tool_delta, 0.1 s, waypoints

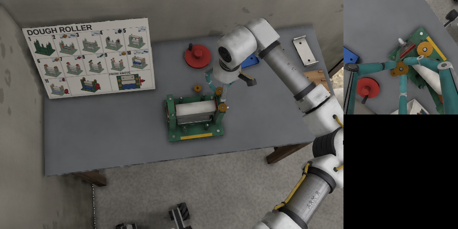R 160 1004 419, 0 100 0, -90 0 -43, 22, tips 0 -17 198, 18 2 198, -11 13 198. Base. Camera 1179, 0 95 31, 100 0 0

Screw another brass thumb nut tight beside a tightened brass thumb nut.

R500500500500500596499t501522492i461500485m521467485 B500500500
